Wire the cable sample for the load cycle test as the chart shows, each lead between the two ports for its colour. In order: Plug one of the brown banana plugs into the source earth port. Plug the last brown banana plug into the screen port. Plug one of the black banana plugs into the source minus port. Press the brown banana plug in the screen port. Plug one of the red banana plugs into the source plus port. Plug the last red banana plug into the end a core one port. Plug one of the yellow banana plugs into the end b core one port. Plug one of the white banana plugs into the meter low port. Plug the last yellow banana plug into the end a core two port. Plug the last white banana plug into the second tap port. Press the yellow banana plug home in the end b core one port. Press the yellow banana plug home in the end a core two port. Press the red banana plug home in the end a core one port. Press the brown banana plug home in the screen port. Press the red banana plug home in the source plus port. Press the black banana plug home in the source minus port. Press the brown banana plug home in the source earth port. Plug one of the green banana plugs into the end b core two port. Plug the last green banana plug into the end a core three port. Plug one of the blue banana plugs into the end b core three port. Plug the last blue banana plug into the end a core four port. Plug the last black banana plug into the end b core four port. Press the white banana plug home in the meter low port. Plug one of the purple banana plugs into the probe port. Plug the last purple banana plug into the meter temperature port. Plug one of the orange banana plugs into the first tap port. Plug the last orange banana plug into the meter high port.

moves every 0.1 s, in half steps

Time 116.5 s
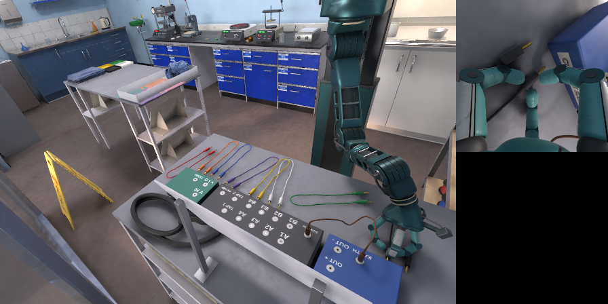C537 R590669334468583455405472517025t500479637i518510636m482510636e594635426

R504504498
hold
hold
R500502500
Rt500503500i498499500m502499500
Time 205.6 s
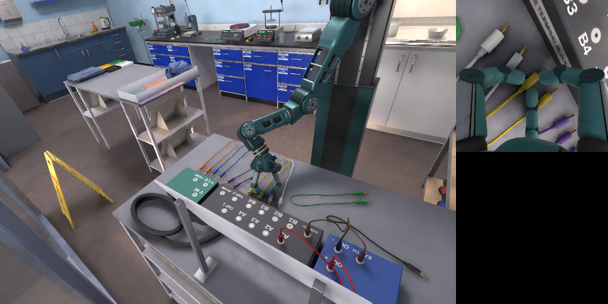C537 R507667397482584448402488514024t500480637i518510636m483510636e559605457

R485500507516500525500
R492500505516500523500
R500502502513500519500
R504506498
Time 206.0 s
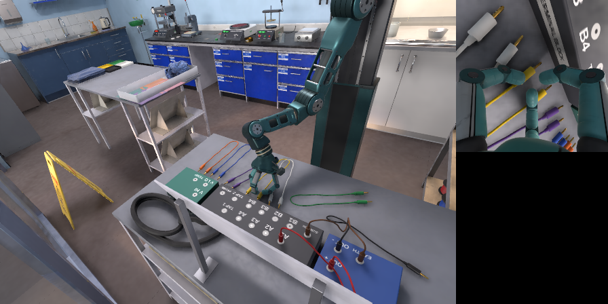C537 R505667399469585457405471512023t500480636i518510636m483510636e564607457

R506510496500500500500
R504508496496502496500
R504508496496500496500t500499500
R506508496496500496500
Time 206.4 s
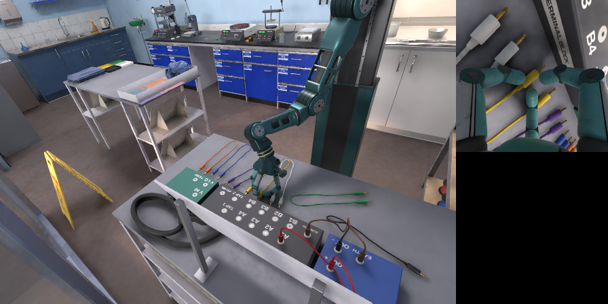C537 R506669398469585457405472513023t500480636i518510636m483510636e564608457

R504506496
hold
Rt500499501
hold
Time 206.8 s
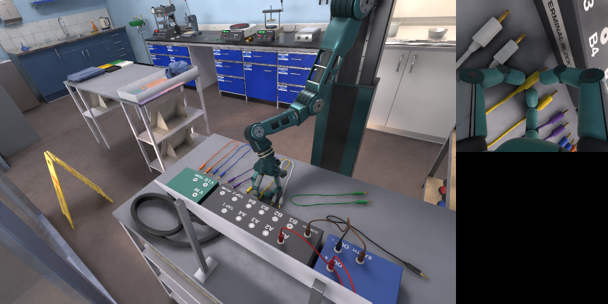C537 R506670398470585456405473513024t500480636i518510636m483510636e564608457

hold
R502504498t500505500i496498500m504498500
R502506498
Rt500505500i496498500
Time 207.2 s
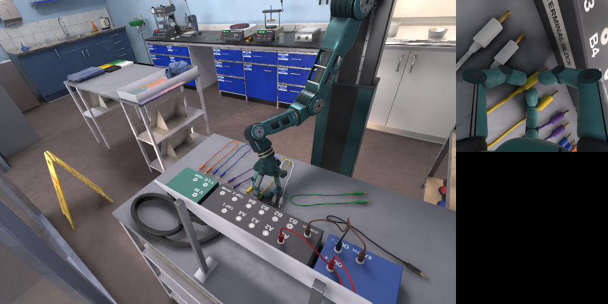C537 R506670398470585456405473513018t500483636i515509636m485509636e564608457

Rt500504500i496498500m504498500
Ri496498500
Rt500500499i498499499m502499499
Rt500501498i497498497m504498497
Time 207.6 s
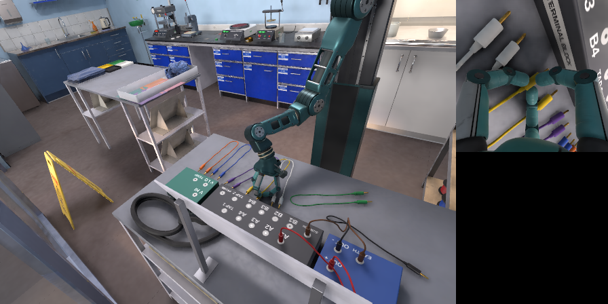C537 R506670398470585456405473513012t500486637i513507636m487508637e564608457

hold
Ri498499499
Ri500500501
hold
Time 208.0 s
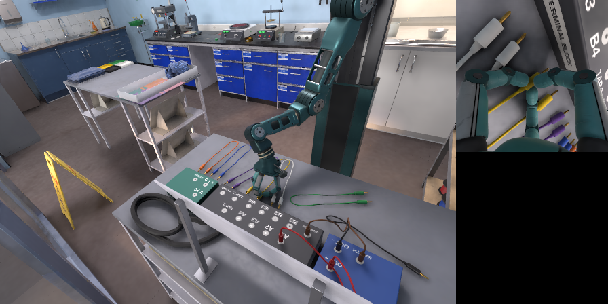C537 R506670398470585456405473513011t500486636i510506634m487507636e564608457

R500496500
R500490500
R500484498t500501499i501501501m502498498
R502480500i501500500
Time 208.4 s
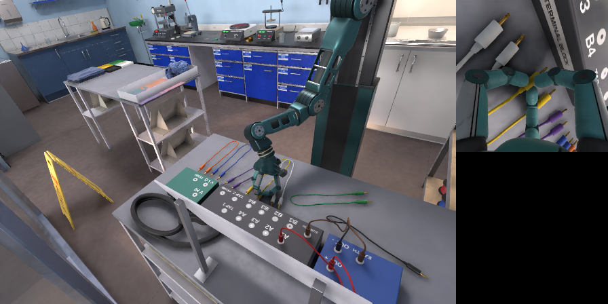C537 R506668398470585456404473513011t500486635i511506635m487507636e564608457

R502476500m501498499
R500474500
R500472500t500501500m501499499
R500474500i499500500m502498498
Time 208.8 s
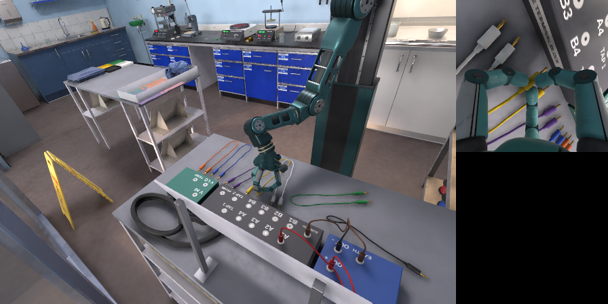C537 R507663398470585456404473513012t500485635i511507635m487507636e565608457

R500484500
Rm502498499
hold
hold
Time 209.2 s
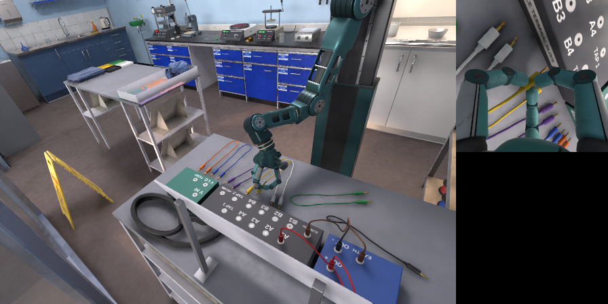C537 R507660398470585456404473513011t500485636i511506635m487507636e565608457

hold
R500490498500504496500
R502478496501508490500
R507472492501514482500
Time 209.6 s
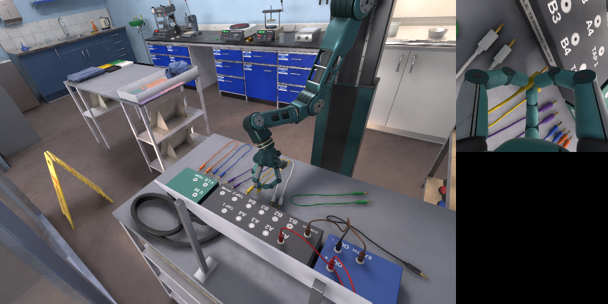C537 R507658397472586457404476516011t500485636i511506635m487507636e564608457

R509472489502522476500
R511474483502524474500
R512474479502524474500m502498498
R512476479502524474500
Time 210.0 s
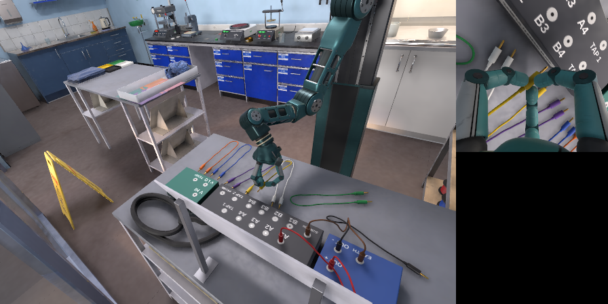C537 R509653394481591462405494532011t500485636i511506635m487507636e561605454

R514480479502526474500t500502500i499499500m502497498
R514482477502526474500m502497498
R514482475502524474500t500502499m503497498
R514480471500524474500m502497498
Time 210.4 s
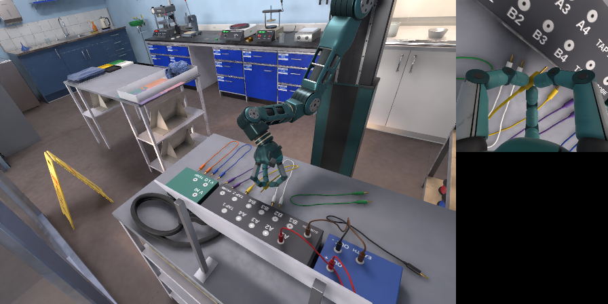C537 R512649389493594466413511549010t500486637i510506635m487507636e558603451

R514484469500524472500m502497498
R514484469502524474500m503497498
R514486469502526474500m502497498
R514488469502526474500m502497498
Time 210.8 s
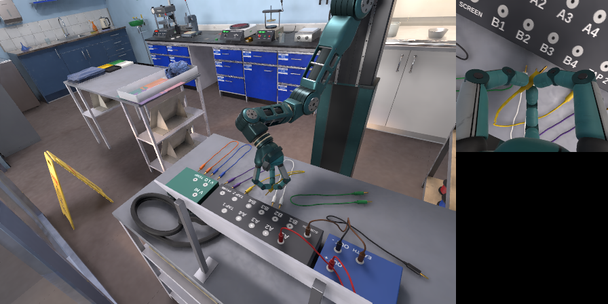C537 R516646383504595468426524562010t500486636i510506635m487507636e555601448

R514490469502524474500m503497497
R512492469502524474500m502497497
R511492467500526474500m502497497
R511494467500526474500m502497498
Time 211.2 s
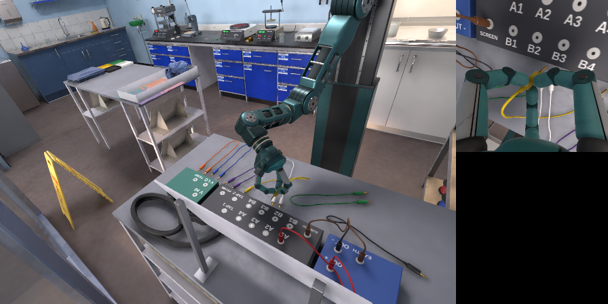C537 R519643376518593467447537576010t500486636i510506635m487507636e554599446

R512496469502524474500m503497498
R512496469502524474500i501500500m502497498
R508496471502526474500i501500500m502497498
R508498471502526474500i501500500m502497498
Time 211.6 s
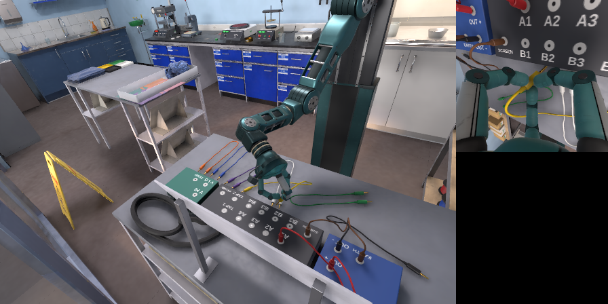C537 R522642369530588464471544585010t500486636i510506635m487507636e553597443

R508502473502524476500m502497498
R508502473502524476500i499500500m502497498
R506502472502526474500m502497498
R504502474502526474500m502497498
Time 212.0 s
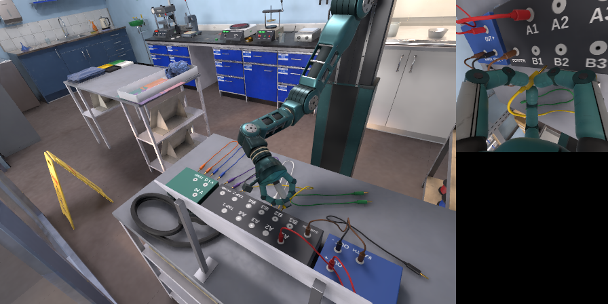C537 R524643363539582459496546589010t500486636i510506635m488507636e553596441

R502504476502524474500m502497498
R502506478500524474500m502497498
R502508480502526474500m502497498
R501510484502526476500m502497498
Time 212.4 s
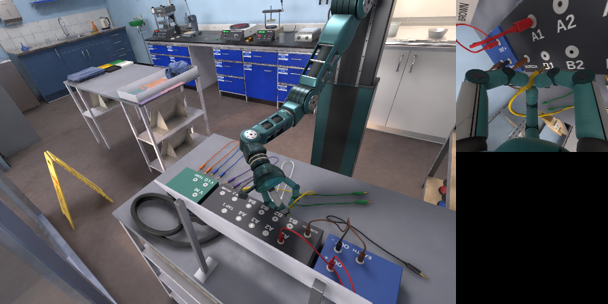C537 R524643358546575453518544588010t500486636i510506635m488507636e552595440

R501512484502524478500m502497498
R505518482501516486500m502497498
R508522481500506494500m502497498
R505516486m502497498
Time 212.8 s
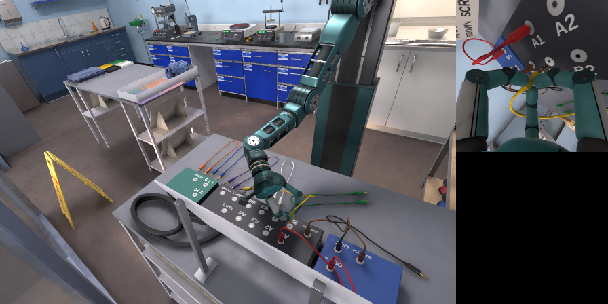C537 R525647354549569447536539585010t500486636i510506635m488507636e552595439

Rm502497498
Rm502497498
R500500502m502497498
R500500502502502500500m502497498
